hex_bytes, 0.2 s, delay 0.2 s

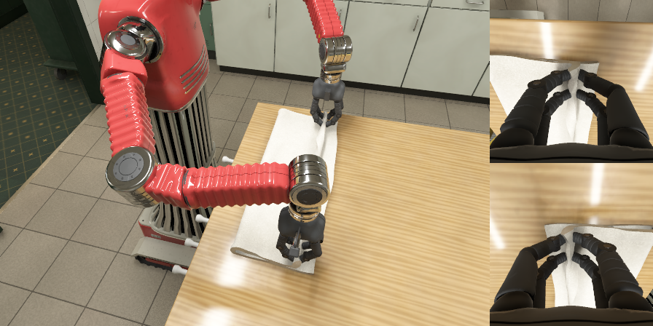R 98 704 407, 0 100 0, -96 0 27, 1, tips 17 -12 147, 18 5 147, -18 4 147, -18 -14 146. L 230 705 873, 0 100 0, 96 0 -27, 1, tips 19 13 146, 18 -3 146, -18 -3 147, -18 14 146. Camera 1641, -2 72 70, 100 3 0

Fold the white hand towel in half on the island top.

800800800800800800C3080577881B8008C681D8008C9820800753826800800800800800800C2C80188182080073782380073C8228008A182D
